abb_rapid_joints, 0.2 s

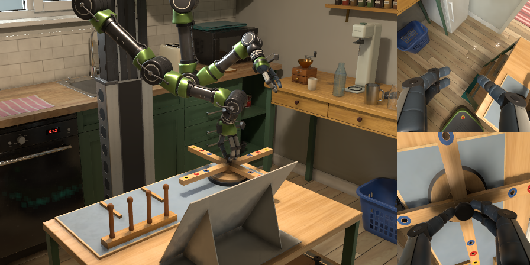R joints -34 43 38 17 -106 35, 558 124 104, 17 -1 -99, 99 0 17, 27, tips 0 -23 145, 12 20 146, -12 21 146. L joints 45 -2 133 44 -97 90, 447 465 313, 45 36 -82, 62 -78 0, 49, tips 0 34 145, 12 -33 147, -12 -32 146. Torso joints 786. Base. Camera 1963 -979 847, -78 53 -34, 56 83 0
T_ROB_R: MoveAbsJ [-34.1,43.1,37.6,16.9,-106.0,35.4], vmax, fine, tool0;
T_ROB_R: g_MoveTo 27.0;
T_ROB_R: Set_thumb [0.0,-23.3,144.6];
T_ROB_R: Set_index [11.5,20.2,146.0];
T_ROB_R: Set_middle [-11.5,21.4,146.5];
T_ROB_L: MoveAbsJ [44.7,-1.9,132.6,44.0,-97.4,90.0], vmax, fine, tool0;
T_ROB_L: g_MoveTo 49.0;
T_ROB_L: Set_thumb [0.0,33.5,145.1];
T_ROB_L: Set_index [11.5,-32.6,146.8];
T_ROB_L: Set_middle [-11.5,-32.5,146.3];
Set_torso [785.9];
Set_base [0.0,0.0,0.0];

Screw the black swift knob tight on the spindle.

T_ROB_R: MoveAbsJ [-32.6,38.0,46.8,29.1,-94.9,70.8], vmax, fine, tool0;
T_ROB_R: g_MoveTo 12.2;
T_ROB_R: Set_thumb [0.0,-11.2,140.8];
T_ROB_R: Set_index [11.5,12.1,143.5];
T_ROB_R: Set_middle [-11.5,12.4,143.7];
T_ROB_L: MoveAbsJ [44.6,-1.9,132.6,43.9,-97.3,90.0], vmax, fine, tool0;
T_ROB_L: g_MoveTo 49.3;
T_ROB_L: Set_thumb [0.0,33.7,145.1];
T_ROB_L: Set_index [11.5,-32.5,146.7];
T_ROB_L: Set_middle [-11.5,-32.4,146.2];
Set_base [0.1,-0.1,0.0];
